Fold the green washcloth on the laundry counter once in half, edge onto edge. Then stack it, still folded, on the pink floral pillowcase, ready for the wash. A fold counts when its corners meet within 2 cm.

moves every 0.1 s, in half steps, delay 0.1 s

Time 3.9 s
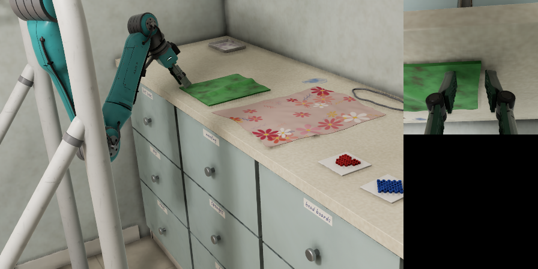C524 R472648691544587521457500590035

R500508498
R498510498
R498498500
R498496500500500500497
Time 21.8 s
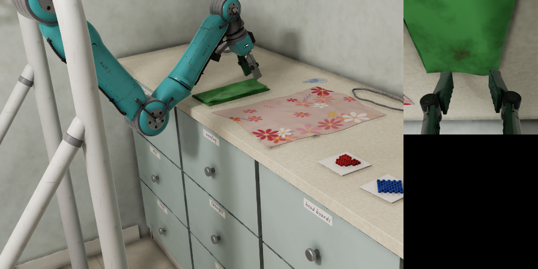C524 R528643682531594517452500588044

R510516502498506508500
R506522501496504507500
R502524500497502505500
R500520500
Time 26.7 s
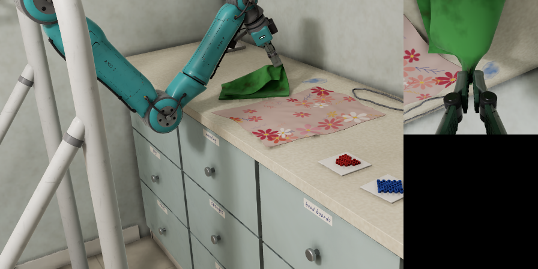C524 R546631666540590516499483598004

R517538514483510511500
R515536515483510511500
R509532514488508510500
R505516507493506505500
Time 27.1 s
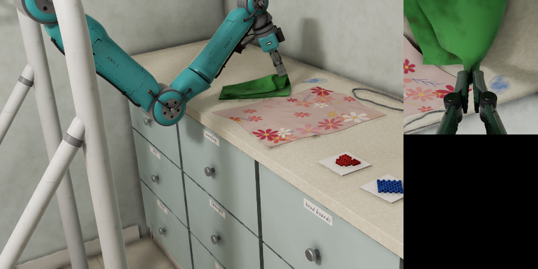C524 R550640669533595503507495600004

R500504502498502502500
hold
hold
R501506506498502502500
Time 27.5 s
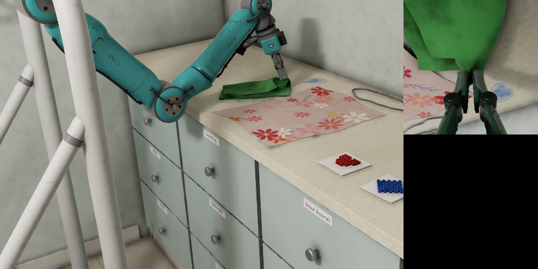C524 R551642670531595500509497600004

R503514513
R503518515497502503500
R503520513497502505500
R502518509
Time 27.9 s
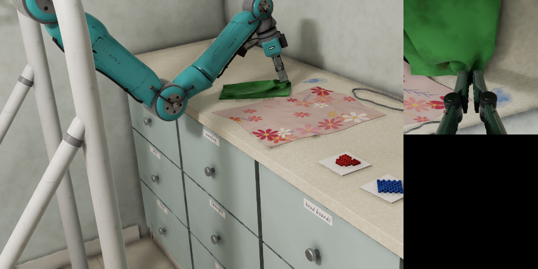C524 R552646673529596498510499600004

R500514502500500500510
R498510500500500500500
hold
hold
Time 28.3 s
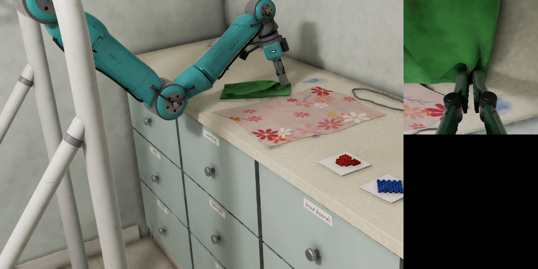C524 R552648674528596498510500599010

hold
hold
R497502497500500500509
R497502493
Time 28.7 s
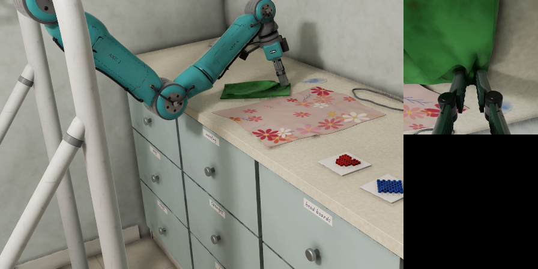C524 R552649674528596497510500599016

R498502489500500500511
R497500487
R497502487500500500511
R497502487
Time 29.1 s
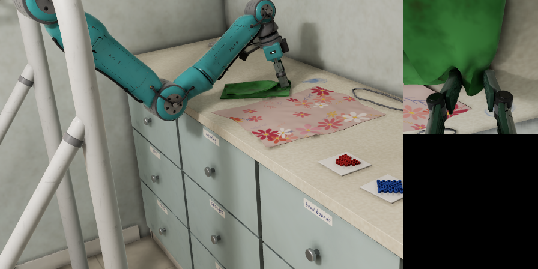C524 R552649672528596497510500599034

R499500487500500500506
R499500487
R497500487
R496500489
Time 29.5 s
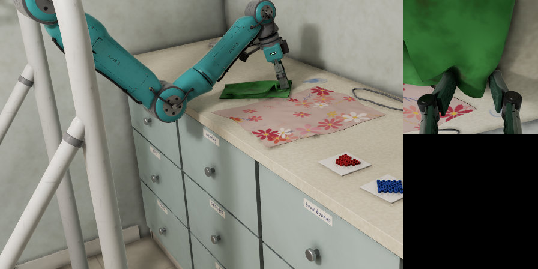C524 R552649670528596497510500599045

R498498491
R499486494
R499476496500500500507
R497470495498500498500
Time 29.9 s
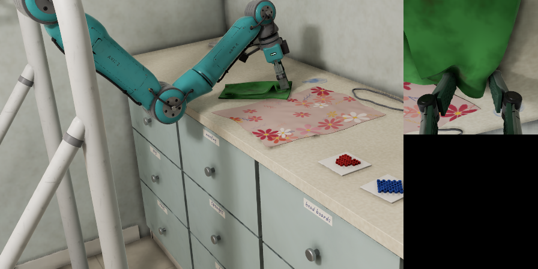C524 R552647668528596497510500599046

R497470495499500496500
R498480498501500496500
hold
hold
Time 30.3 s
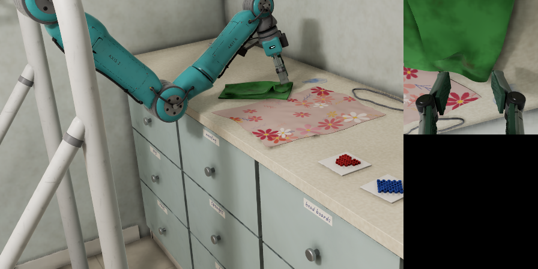C524 R551643667530595497510500599054

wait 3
R498496500
hold
R498496500
hold
hold
R501496486502494498495
R502496470502488498489
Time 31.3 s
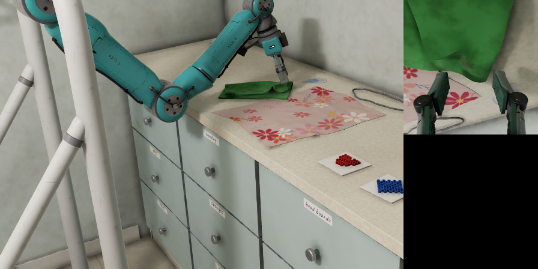C524 R552643666530595498508499600054

R502498460504484499500
R501498457506482499485
R497496456506482501500
R493498456504480501500
